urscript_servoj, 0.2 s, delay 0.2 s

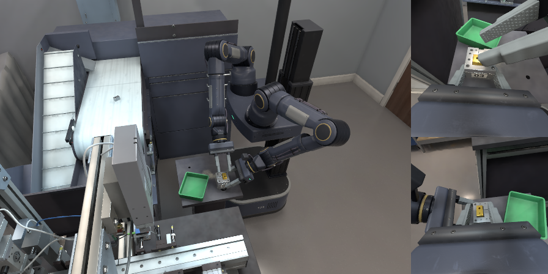R joints -52 79 3 89 135 21 10, 302 364 754, 3 80 -60, 100 -4 0, 38. L joints 107 62 29 132 -62 -37 131, 290 373 687, 83 -3 -56, -4 -100 0, 60. Torso joints 453. Camera 527 1110 1660, -14 -73 -67, -98 20 -1
servoj([-0.9013, 1.3787, 0.0569, 1.5460, 2.3527, 0.3703, 0.1801]) # right
rq_move(166) # right
servoj([1.8672, 1.0821, 0.4994, 2.3064, -1.0837, -0.6441, 2.2946]) # left
rq_move(116) # left
set_torso([0.453])

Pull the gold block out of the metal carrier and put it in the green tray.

servoj([-0.9055, 1.3905, 0.0553, 1.5322, 2.3569, 0.3704, 0.1804]) # right
servoj([1.8646, 1.0877, 0.4979, 2.3010, -1.0836, -0.6428, 2.2945]) # left
rq_move(139) # left
